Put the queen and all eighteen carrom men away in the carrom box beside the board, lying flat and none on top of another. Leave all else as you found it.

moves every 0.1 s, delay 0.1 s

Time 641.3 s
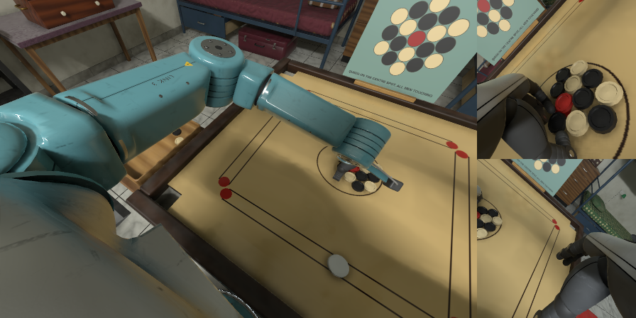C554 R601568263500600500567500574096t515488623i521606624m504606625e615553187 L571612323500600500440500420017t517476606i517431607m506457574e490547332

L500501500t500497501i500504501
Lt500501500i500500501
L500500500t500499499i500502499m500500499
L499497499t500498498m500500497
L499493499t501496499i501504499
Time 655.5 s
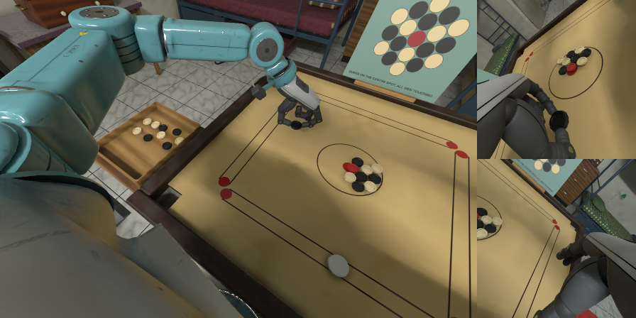C554 R601568263500600500567500574096t515488623i521606624m504606625e615553187 L533593346501600500400501508014t517474606i518434608m506456565e439539342

L445501506500481501500
L445500504499481501500
L444501503499481500500
L444500501500480500500
L444500500500480501500
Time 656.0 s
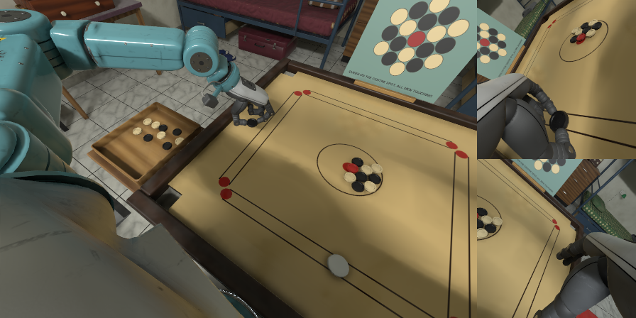C554 R601568263500600500567500574096t515488623i521606624m504606625e615553187 L504594348501600500404501472014t517474606i518434608m506456565e410537330

L444500498500481501500
L444501497499481501500e457500457
L445501495499482501500
L446502494500483501500e465501450
L446502493500485500500
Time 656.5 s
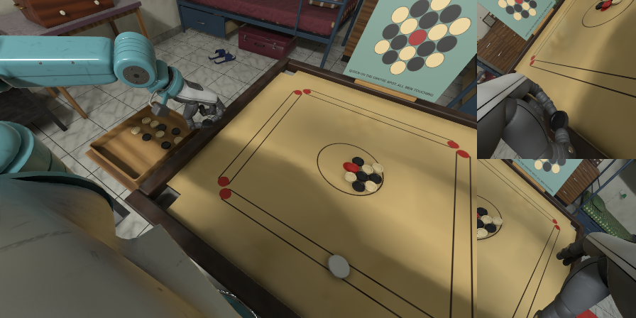C554 R600567263500600500567500574096t515488623i521606624m504606625e615552187 L474593345500600500419500441014t517474606i518434608m506456565e387535306

L446505491500487500500
L446508490500490501500e479496442
L449515489500493501500
L454525489499496500500
L466533493e496498475
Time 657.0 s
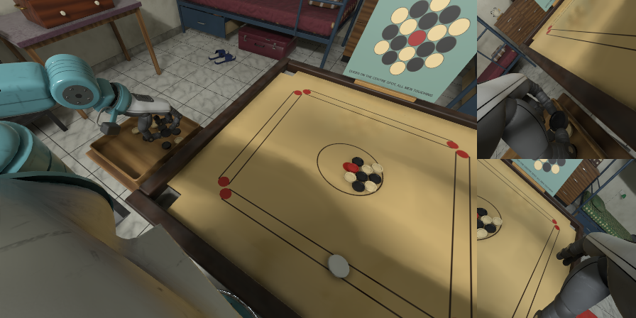C554 R601567263500600500567500574096t515488623i521606624m504606625e615553187 L447600340500600500430500429014t517474606i518434608m506456565e377533278

L482537497
L494536499
L499532500
L500524500e501513506
L500516500
